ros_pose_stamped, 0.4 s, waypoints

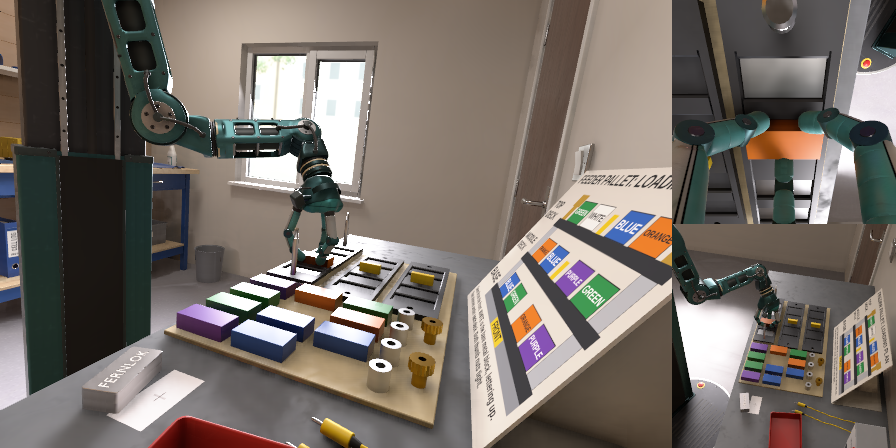R 296 305 46, 0 1 -100, -99 11 0, 38, tips 0 -24 151, 20 12 151, -30 17 153. Base. Camera 799 -158 235, -69 71 -17, 70 71 10
pose: {position: {x: 0.2959, y: 0.3051, z: 0.0460}, orientation: {x: -0.667, y: 0.745, z: 0.002, w: 0.002}}
gripper: {position: 0.0376}
thumb: {thumb_x: 0.0000, thumb_y: -0.0236, thumb_z: 0.1514}
index: {index_x: 0.0203, index_y: 0.0117, index_z: 0.1514}
middle: {middle_x: -0.0297, middle_y: 0.0171, middle_z: 0.1526}
base: {forward: 0.0000, left: 0.0000, turn_left: 0.000}

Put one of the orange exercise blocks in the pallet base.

pose: {position: {x: 0.2958, y: 0.3053, z: 0.0469}, orientation: {x: -0.667, y: 0.745, z: 0.002, w: 0.002}}
gripper: {position: 0.0434}
thumb: {thumb_x: 0.0000, thumb_y: -0.0274, thumb_z: 0.1515}
index: {index_x: 0.0224, index_y: 0.0128, index_z: 0.1514}
middle: {middle_x: -0.0316, middle_y: 0.0187, middle_z: 0.1529}
base: {forward: -0.0001, left: 0.0000, turn_left: 0.000}
